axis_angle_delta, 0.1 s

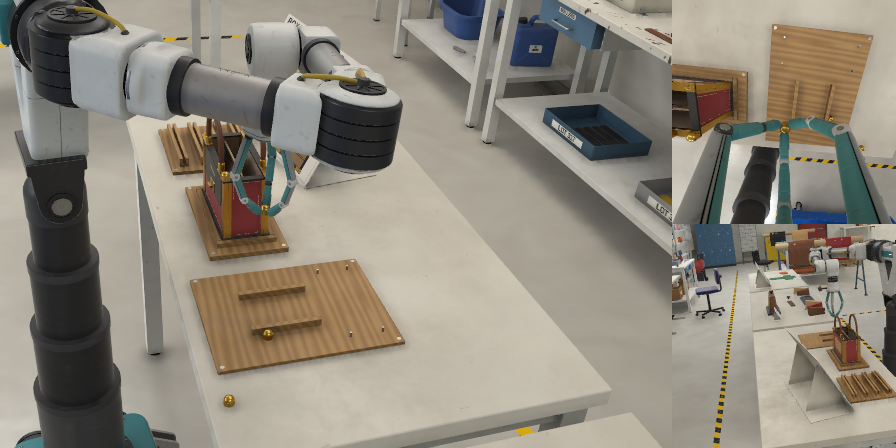R 334 -120 172, 0 0 -100, -52 -85 0, 12, tips 0 -12 198, 12 7 199, -10 7 199. Base. Camera -138 -1256 909, 41 75 -53, 90 -43 8

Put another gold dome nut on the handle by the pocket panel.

position: 1.5 3.4 1.2; rotation: 0.02 0.03 -1.00 2.2; gripper: 0.0; thumb: 0.0 0.9 -0.3; index: -1.5 -0.9 -0.6; middle: 1.3 -0.7 -0.5
base: 0.0 0.0 0.0
